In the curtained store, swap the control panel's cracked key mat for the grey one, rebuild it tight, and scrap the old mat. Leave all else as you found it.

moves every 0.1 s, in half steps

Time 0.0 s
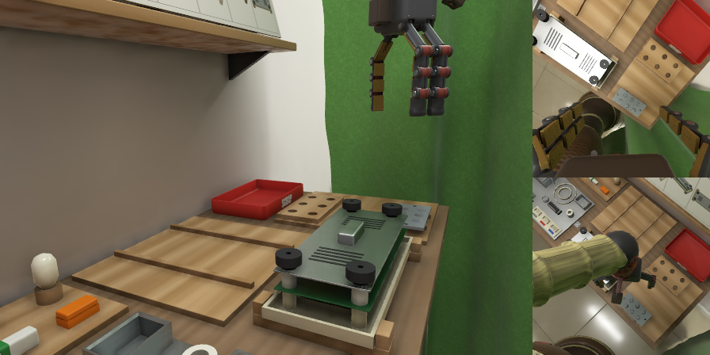C513 R550508398499600500481500598132e620368363

R502496499500500500460
R500500493500510500460
R496504483500526500460
R495508474500552500500
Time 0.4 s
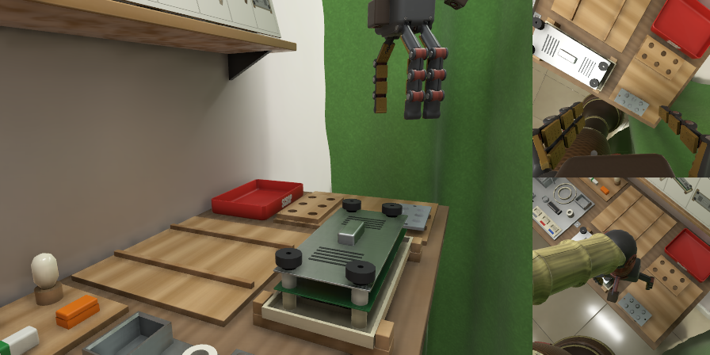C513 R549509397499600500494500600128e619369363

R493508471500580500460
R492510469500600500460
R492512469500608500460
R492514469500610500460
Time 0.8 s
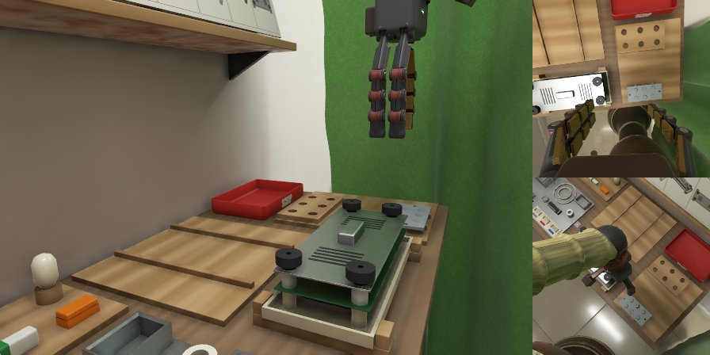C513 R547512391500600501560500580095e617369361

R493514471500612500460
R493514471500612500460
R493514471499612503460
R491516472501612502466
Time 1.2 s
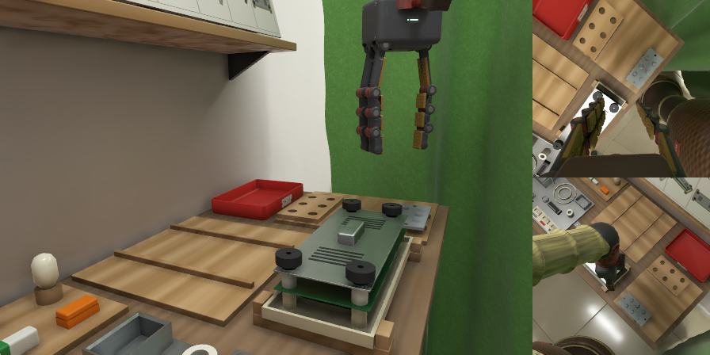C513 R545516385500600500599500512058e614371360

R493518474500612500500
R494520476500612500500
R495522477501612502500
R495522477501612502500
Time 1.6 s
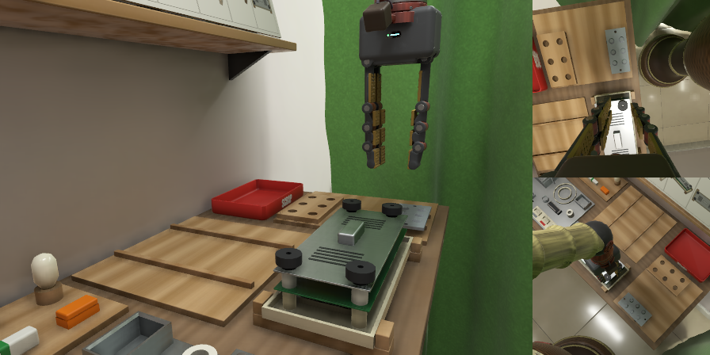C513 R543521380500600501578500438038e611373359

R496524479501612502500
R496526483500608500500
R499528487500604500500
R499528491501586502500
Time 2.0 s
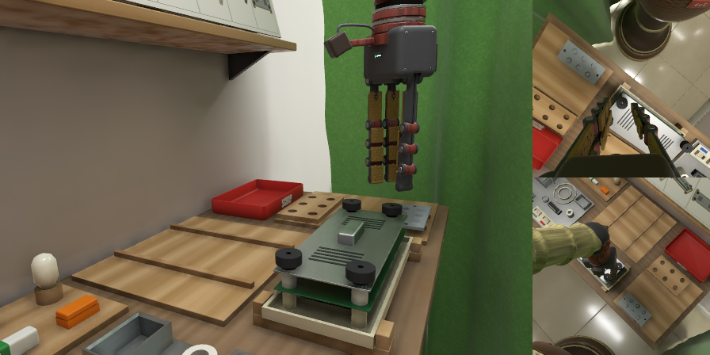C513 R542527377501600500514500401038e606376359

R500524493501560502500
R502516496499532503500
hold
R503498501500502500500
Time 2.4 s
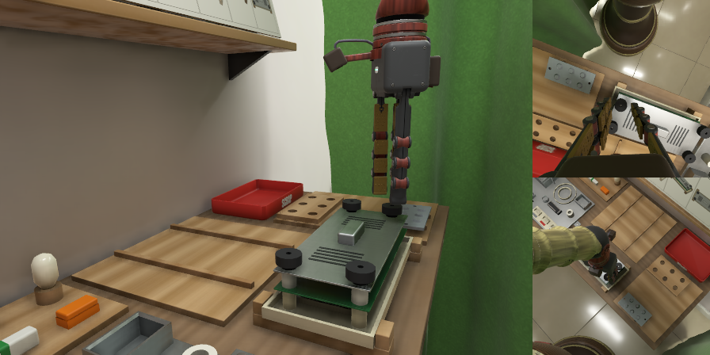C513 R542530376500600500493500400038e604378359

R502496499
hold
hold
hold
hold
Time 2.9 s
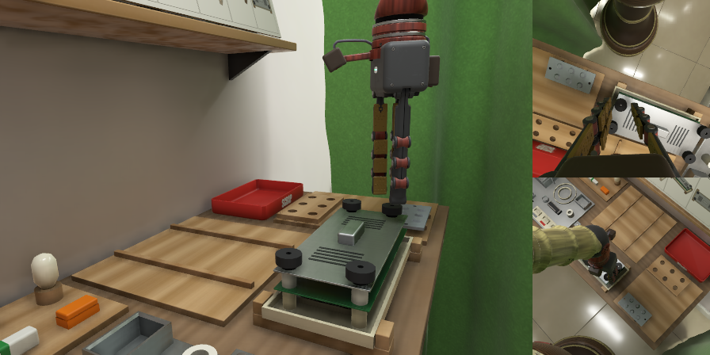C513 R542530376500600500494500400038e604378359

R504492500
hold
R503494498
hold
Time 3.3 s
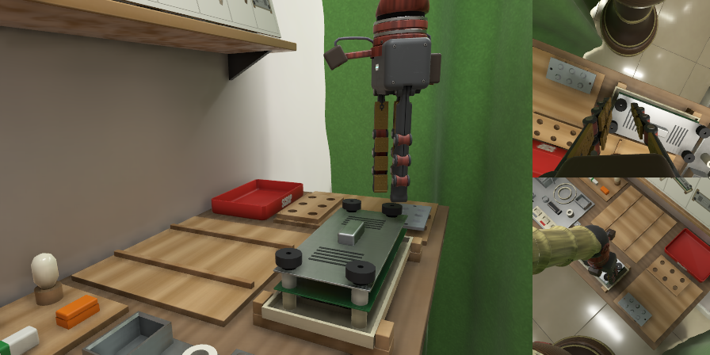C513 R542529376500600500494500400038e604377359

hold
R503510501
R502522503
R501530502500502500500
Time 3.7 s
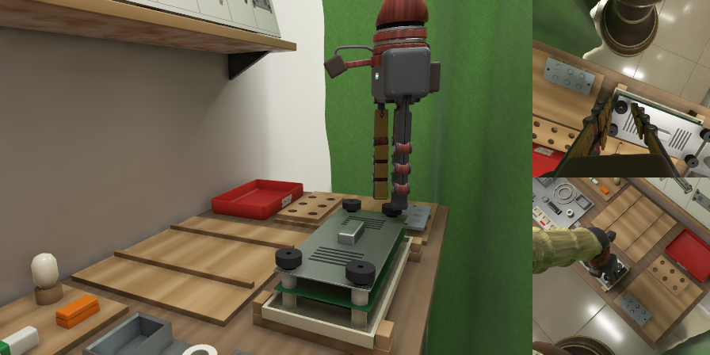C513 R542533377500600500494500400038e603379359

R500526500
hold
R504502500
hold
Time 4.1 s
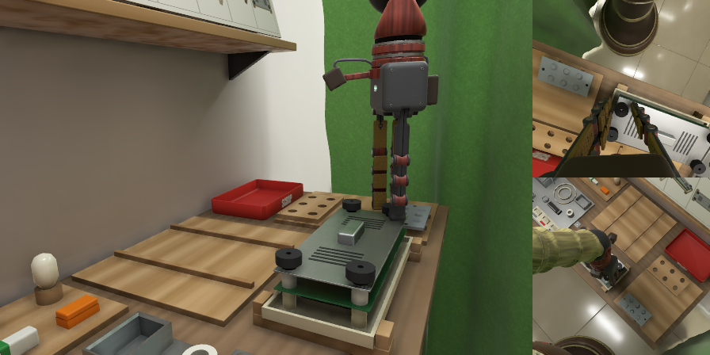C513 R543536377500600500493500400038e600381360

hold
R500498500501500502479
R499498498
hold
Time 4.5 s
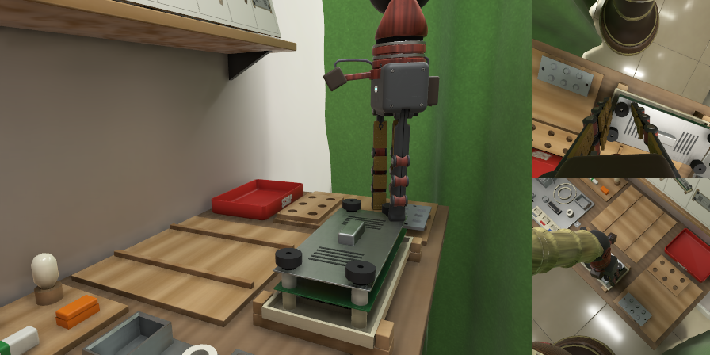C513 R542536377500600500493500400036e600381360

hold
hold
hold
hold
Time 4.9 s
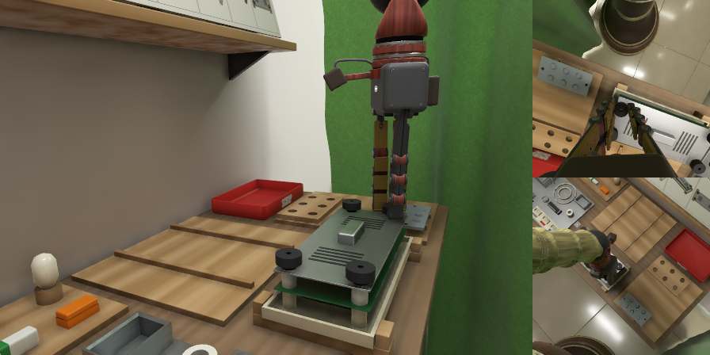C513 R542536377500600500493500400024e600381360

hold
R503496501500492500500
R503496501500450500500
R503496501500404500500
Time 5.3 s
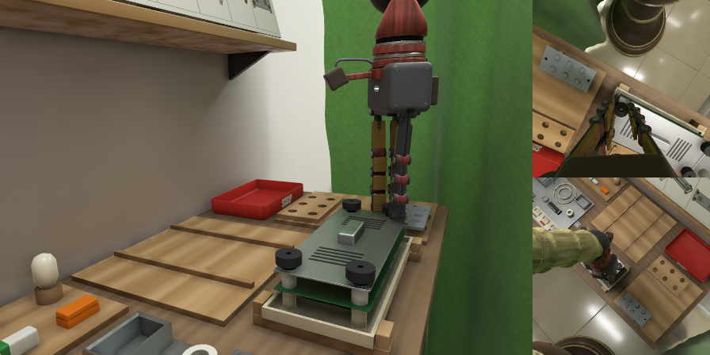C513 R542536377500600500515501401024e600381360

R503496501499378498500
R503496501499372498500
R503496501499372498500
R504496500499372498500
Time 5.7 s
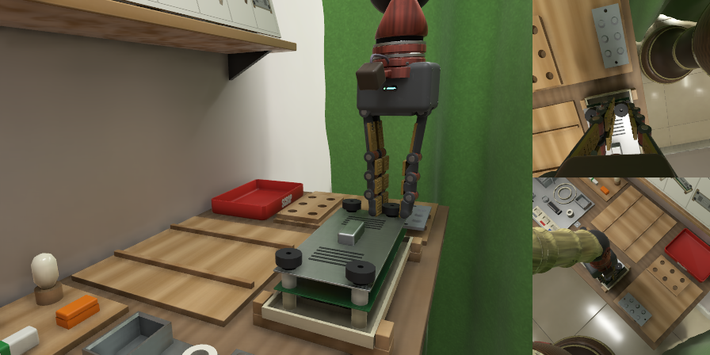C513 R542536377499600501586501450024e600381360

R504496500499372498500
R504496500499372498500
R504496500499374498500
R504496500499374498500
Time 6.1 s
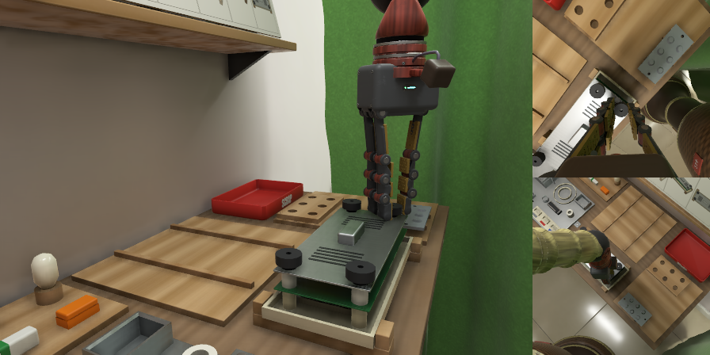C513 R542536377499600501597501526024e601381360

R504496500499374498500
R504496500499372498500
R504496500499372498500
R504496500499374498500
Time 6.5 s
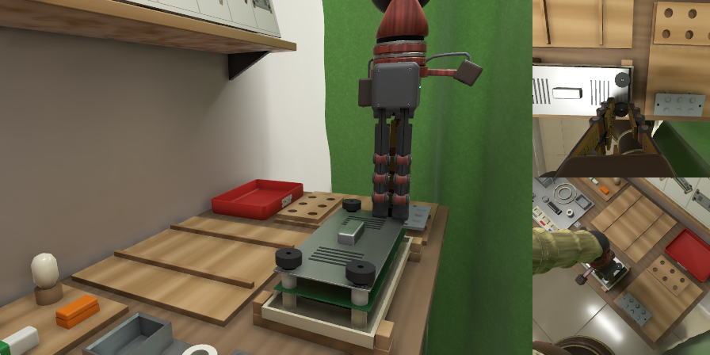C513 R542536377499600500529500596024e601381360

R504496500499374498500
R504496500501374497500
R504496500501372497500
R504496500501372497500
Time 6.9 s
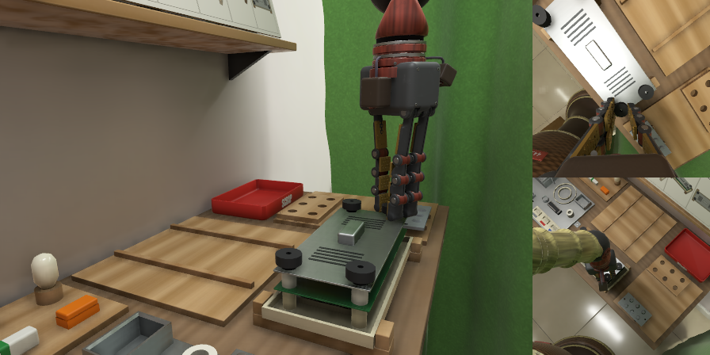C513 R542536377499600500443499582024e601381360

R504496500499374498500
R506496501499374498500
R506496501499374498500
R503496501501372497500
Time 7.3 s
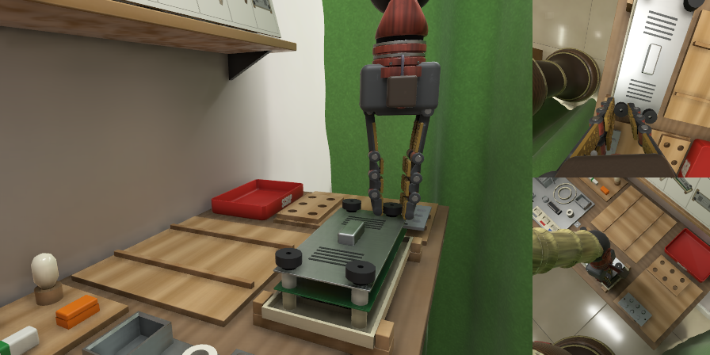C513 R542536377499600500400499507024e601381360

R503496501502372499500
R503496501500374500500
R503496501500374500500
R503496501500382500500
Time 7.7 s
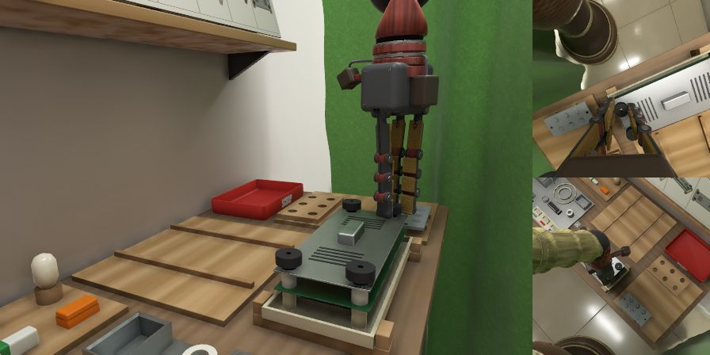C513 R542536377500600500432500427024e601381360

R503496501500422500500
R503496501500468500500
hold
hold
R503496501500502500515
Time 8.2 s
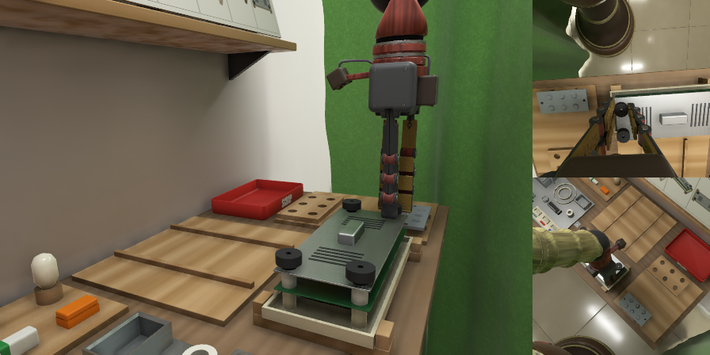C513 R542536377500600500451500413024e601381360

R503496501500504500509
R503496501500514500500
R503496501500530500500
R503496501500568500500
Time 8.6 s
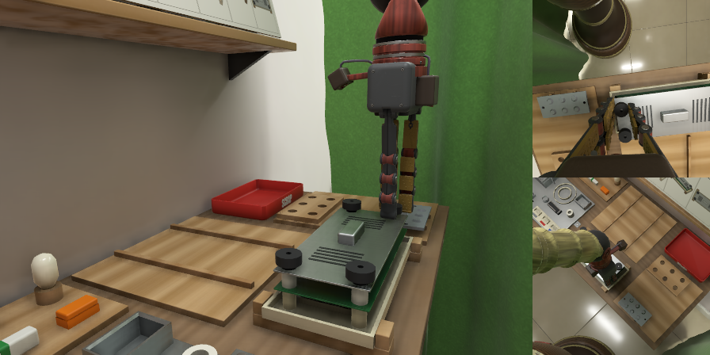C513 R542536377500600500443500418028e601381360

R502496499500604500500
R502498499502622499500
R502498499502626499500
R502498499501626502500
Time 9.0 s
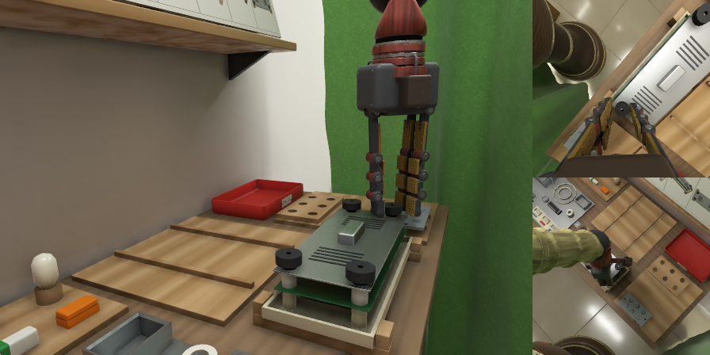C513 R542536377500600500401500483033e600381360

R502496499501628502500
R503496498500628500500
R502496499500626500500
R502498499500626500500
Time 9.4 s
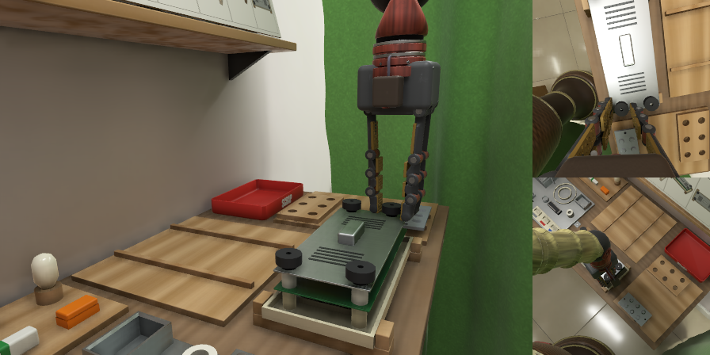C513 R542536377500600500426500567033e601381360

R502496499500626500500
R502496499502626499500
R503496501502626499500
R502498499500626500500
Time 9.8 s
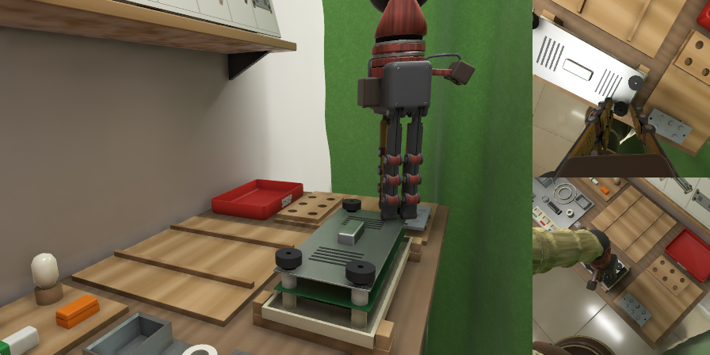C513 R542536377500600500505500600033e600381360

R503496498501628502500
R503496498501628502500
R503496498500626500500
R503498501500626500500
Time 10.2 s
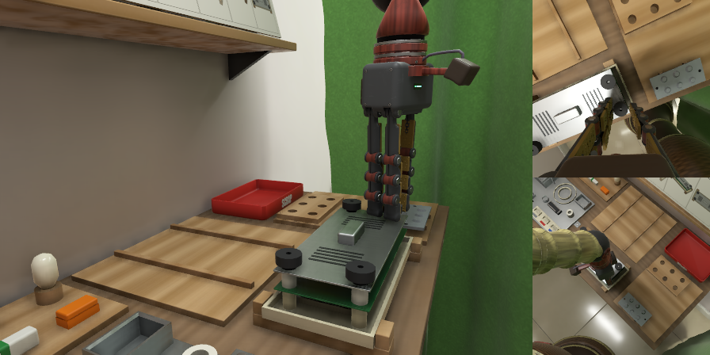C513 R542536377499600500582500558033e601381360

R500498500500626500500
R502498499500626500500
R503496498500626500500
R503496498500626500500
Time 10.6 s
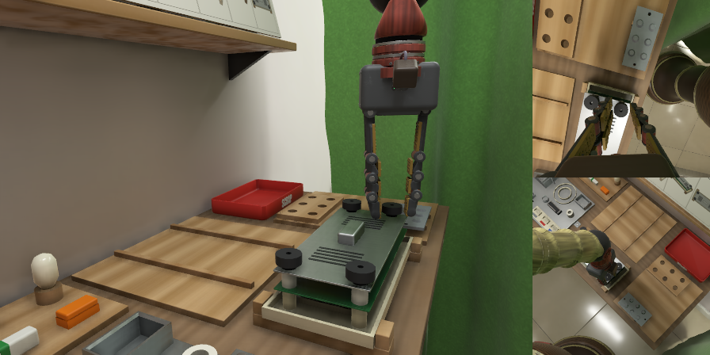C513 R542536377500600500596500472033e601381360

R502496499500618500500
R502496499500578500500
hold
hold
